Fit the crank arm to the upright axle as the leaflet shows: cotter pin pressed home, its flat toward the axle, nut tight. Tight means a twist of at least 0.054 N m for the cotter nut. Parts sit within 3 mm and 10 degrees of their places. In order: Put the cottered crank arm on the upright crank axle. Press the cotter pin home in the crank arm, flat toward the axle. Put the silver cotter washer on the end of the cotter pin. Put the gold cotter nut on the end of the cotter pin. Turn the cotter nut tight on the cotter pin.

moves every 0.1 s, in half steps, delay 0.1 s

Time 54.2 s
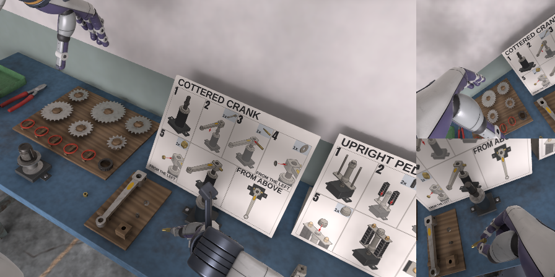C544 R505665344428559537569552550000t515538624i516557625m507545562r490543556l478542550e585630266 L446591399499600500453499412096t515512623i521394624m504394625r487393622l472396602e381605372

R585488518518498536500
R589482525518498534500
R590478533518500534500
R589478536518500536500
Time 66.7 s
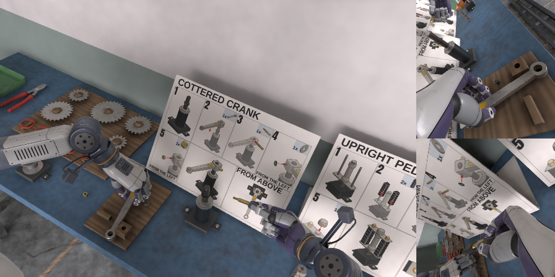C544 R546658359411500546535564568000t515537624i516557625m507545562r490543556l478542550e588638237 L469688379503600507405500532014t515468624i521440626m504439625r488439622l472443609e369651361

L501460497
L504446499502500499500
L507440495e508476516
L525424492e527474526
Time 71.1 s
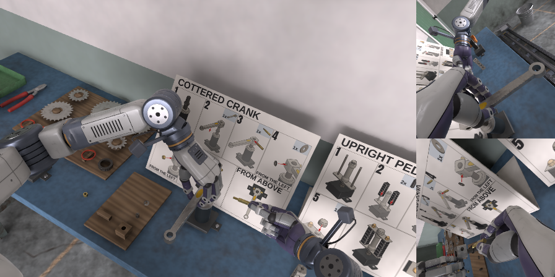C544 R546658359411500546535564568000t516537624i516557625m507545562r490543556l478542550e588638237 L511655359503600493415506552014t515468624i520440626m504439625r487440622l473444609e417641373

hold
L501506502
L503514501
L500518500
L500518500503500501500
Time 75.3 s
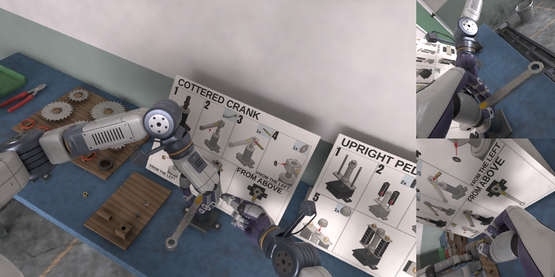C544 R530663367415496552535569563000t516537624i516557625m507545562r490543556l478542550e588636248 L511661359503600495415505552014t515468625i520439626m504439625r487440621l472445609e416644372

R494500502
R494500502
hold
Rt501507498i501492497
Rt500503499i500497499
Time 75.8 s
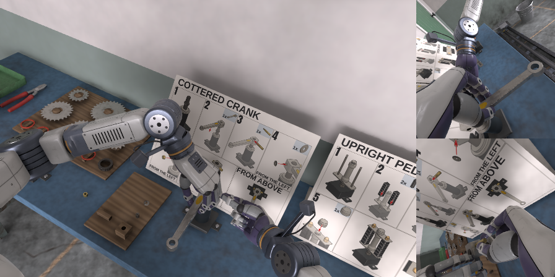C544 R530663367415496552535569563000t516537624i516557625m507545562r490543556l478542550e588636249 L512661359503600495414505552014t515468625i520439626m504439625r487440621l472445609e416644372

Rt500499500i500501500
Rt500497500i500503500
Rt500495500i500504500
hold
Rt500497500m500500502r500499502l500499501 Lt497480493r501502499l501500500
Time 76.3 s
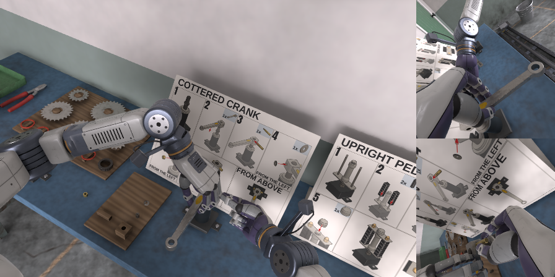C544 R529663367415496552535569563003t515534624i516560625m507545562r490543556l478542550e588636249 L511661359503600495415505552014t515468625i520439626m504439626r487440621l472444609e416644372

Rt500498500i500502500m500497504r501497503l501497503
R503502501m500500506r500498506l500498504
R514502497499496498500i499501500m500498506r500499504l500500505
R523502493499492498500m499500507l501500505
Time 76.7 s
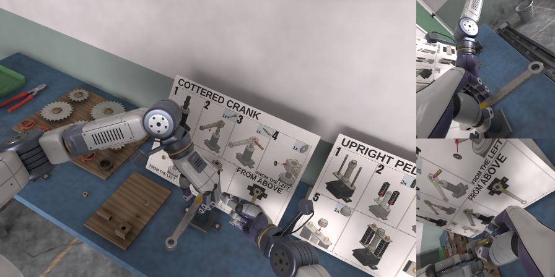C544 R529663367415496552535569563007t515531624i516563625m507543566r490540559l478540553e588636249 L511661359503600495415505552014t515468625i520439626m504439626r488440621l472444609e416644372

R526502490499490496500r500500502e499510486
R523502489499490496500m500501503r500500502l501499503e500506489
R517500493499492498500m500501502r500500502e500504494
Rr500500502
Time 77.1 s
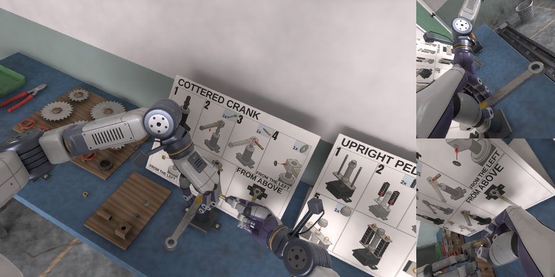C544 R534663365411499546533569565007t515531624i515563625m506543573r490540563l479539558e588638246 L511661359503600495415505552014t515468625i520439626m504439626r488440621l472444609e416644372

Rr500500502
Rt500504500i501496500r500500502
hold
Rt499504500i500496500
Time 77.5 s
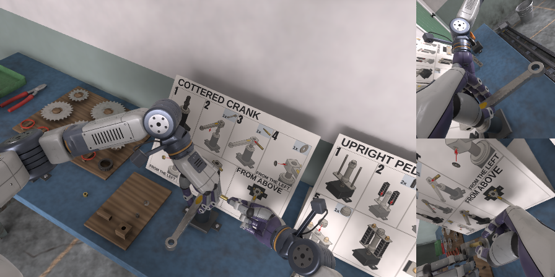C544 R535663364411499545532569565007t515531624i515562625m506544574r490540565l479539560e588638246 L511661359503600495415505552014t515468625i520439626m504439626r488440621l472444609e416644372

Rt500504500i500496500 Li501513496m501504498r500501500l502500499
Rt500504500i500496500
Rt500504500i500496500
Rt500504500i501496500
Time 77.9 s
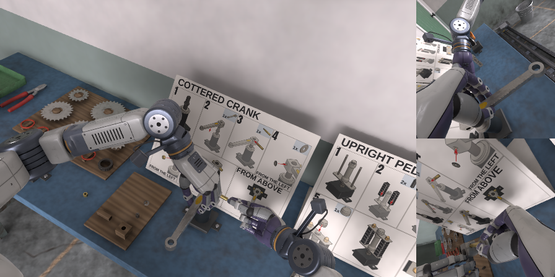C544 R535664365411499545532569565000t515537624i516557625m506544574r490540566l479539560e588638246 L511661359503600495415505552014t515468625i522439626m504439625r488440622l473445609e416644372

R500500500t500504500i501495500 L502500499
Rt500504500
Rt500507498i501492498m500500499 Lr500502499l499500500
Rt502518493i503481492m500500497r500500497l500500498
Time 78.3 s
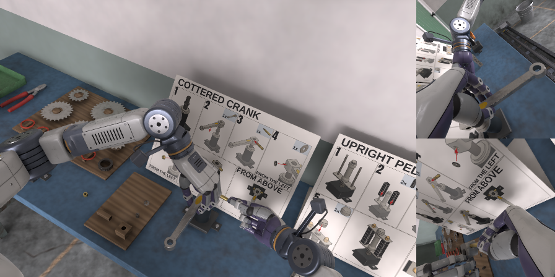C544 R535663365411499545532569565000t515540625i517553626m506544574r490540566l479539560e588638246 L511661359503600494414505551014t515468625i522439626m505439625r488439622l473445608e416644372

Rt503528486i505472485
Rt504530485i506470483m500500497r500500497l501500497
Rm500500497r500500497l501501497
Rm500500497r500500497
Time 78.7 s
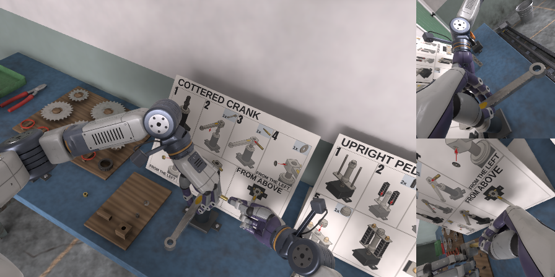C544 R535663365411499545532569565000t513543624i517551625m506544571r490540563l479539557e588638246 L511661359503600494414505551014t515468625i522439626m505439625r488440621l473445608e416644372

Rm500500497r500500497l500500498
Rm500500497r500500497l500500498
Rm500500497l500500498
R497502499m500500497r500501498l500501498
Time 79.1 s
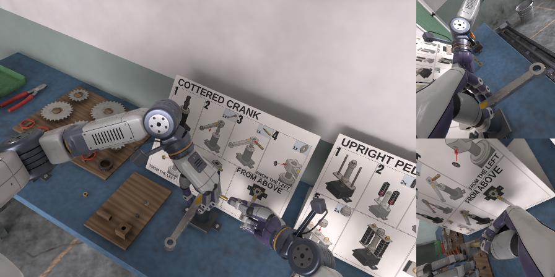C544 R535663365411499545532569565000t513543624i517550625m506544567r490540559l479540554e588638246 L511661359503600494414505551014t515468625i522439626m505439625r488440621l473445608e416644372

R494502496m500500497r500501498l500501498 Lt498480493
R491500499m500501498
R490500506r500501499l500501499
R488500509m500501499l500501499
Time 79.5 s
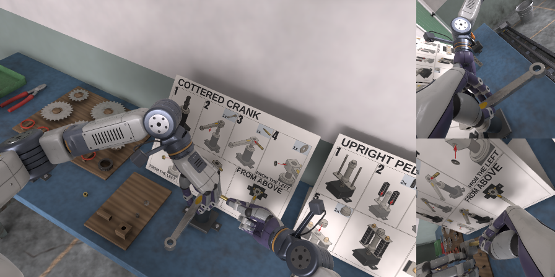C544 R534664364411499545532569565000t513543624i517550625m506544563r490541557l479541552e588638246 L511661359503600494414505551014t515468625i522439626m505439625r488440621l473445608e416644372

R484500508r499502499
R478500511
R477500511
R477500511
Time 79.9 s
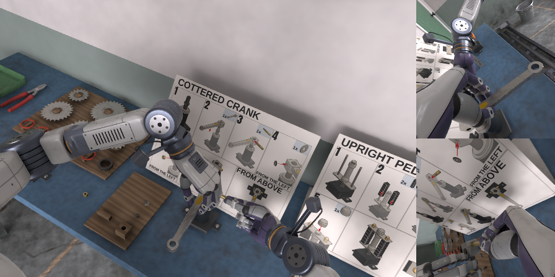C544 R532664366411499545532569565000t512543624i517550625m506545563r490543556l478542551e588638248 L512661359502600494414505551014t515468625i522439626m505439625r488440621l473445608e416644372

R472498511
R470498510 Lt498480493i498514495r499500500l500499501
R465498510 Lr500501500
R465500510
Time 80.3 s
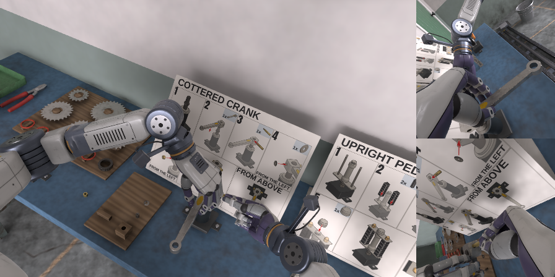C544 R531664367411499546532569565000t512543624i517550625m506545563r490543556l478542551e588637250 L512661358502600494414505551014t516468625i521439626m505440625r488441621l473445608e416644372

R470500510
R473498508
hold
R476500505
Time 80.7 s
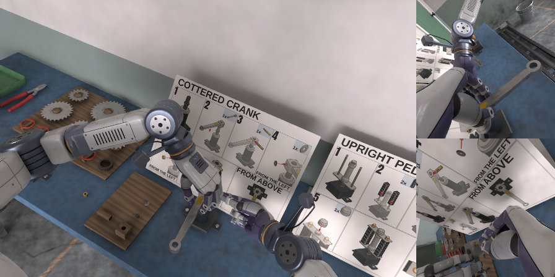C544 R529664368411499546532569565000t512543623i517550625m506545563r490543556l478542551e588637251 L512661358502600495414505551014t516468625i520439626m505440625r488441621l472445609e416644372

hold
hold
R476500505 L493500503
L491500504
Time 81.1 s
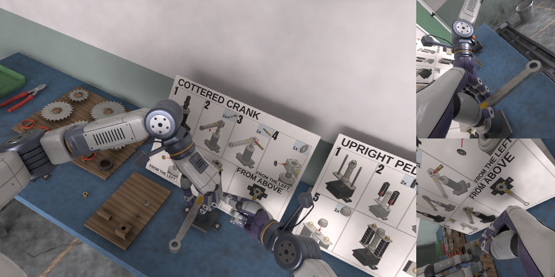C544 R529664368411499546532569565000t512543623i517550625m506545563r490543556l478542551e587637252 L512661358503600495414505552014t516468625i520439626m505440625r488441621l472445609e416644372

R474500506 L491500506
L491500506
R477500507
hold
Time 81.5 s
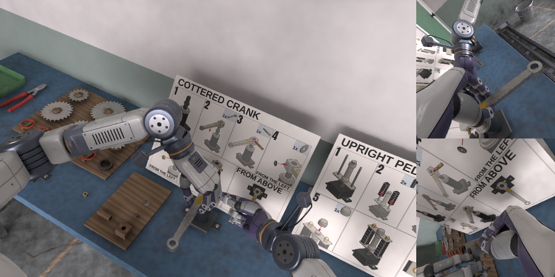C544 R528664368411499546532569565000t512543624i517550625m506545563r490543556l478542551e587637252 L511661359503600495415505552014t515468625i520439626m505439625r488440622l472444609e415644372

hold
hold
R491498499 L495504504t499490497i500507498m500502499
R502498495 Lt501500500i500501500m500501500r500501500
R514500492 L497504503t500502500i500498500m500498500r500498500l500498500
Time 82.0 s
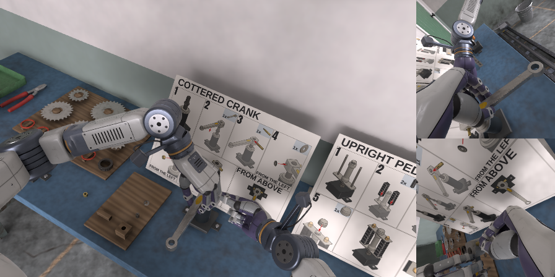C544 R528664368411499545532569565000t512543624i517550625m506545563r490543556l478542551e587637252 L511661359503600494415505552014t515468625i520439626m505439625r488440622l473444609e415644372

R524502490 L501498502t500504500i500495500m500496500r500496500
R532504488 L503478501t500509499i500488499m500491499r500492499l499486500
R528502489 L501454502t500514500i500484499m500485500r500485499l499481500
R519500493 L498442501t500511500i500489499m500489500r500489500l500486500
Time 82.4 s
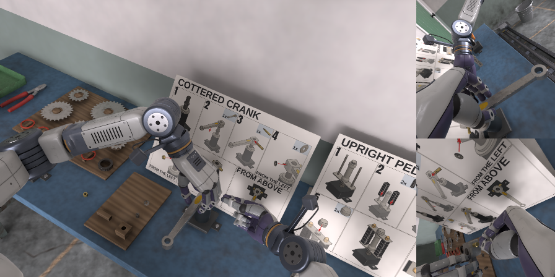C544 R532664366411499545532569565000t512543624i517550625m506545563r490543556l478542551e588638248 L511659359503600494415505552025t515473625i520433626m505434625r488435622l472439609e416643372

L496444501t500506500i500496500r500493500l501490500
L498466501t500501500
L501488502l500497500
hold
